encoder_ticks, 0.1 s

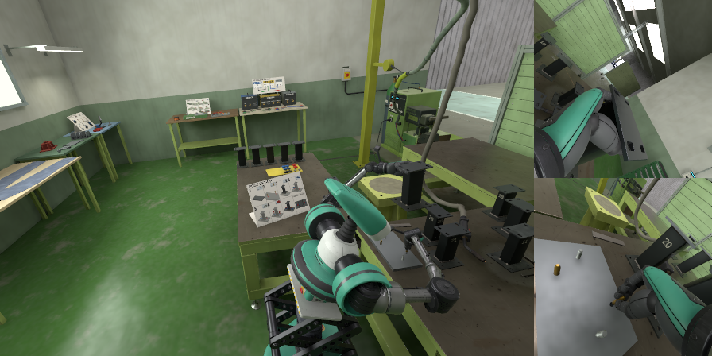R joints 99 8 -84 85 54 -57 40, 575 184 62, 4 10 -99, 71 69 10, 0, tips 15 39 124, 24 52 126, 6 55 125, -10 43 57, -22 42 52. L joints 72 62 -6 111 105 -45 86, 546 203 527, 9 -98 17, -100 -9 1, 69, tips 6 -4 124, 18 -87 125, 3 -88 126, -13 -90 122, -28 -105 102. Torso joints 90. Base. Camera -235 -795 1075, 7 89 -44, 99 -12 -8
3172,2136,1090,3018,2667,1403,2498,0,15,39,124,24,52,126,6,55,125,-10,43,57,-22,42,52,2864,2750,1984,3316,3246,1541,3024,69,6,-4,124,18,-87,125,3,-88,126,-13,-90,122,-28,-105,102,90,0,0,2048

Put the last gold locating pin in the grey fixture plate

3167,2138,1090,3019,2667,1405,2499,0,15,46,122,23,49,124,6,49,123,-10,43,57,-22,42,52,2872,2752,1981,3317,3245,1540,3028,54,17,-45,118,20,-64,123,4,-77,124,-12,-83,122,-28,-103,104,90,0,0,2048
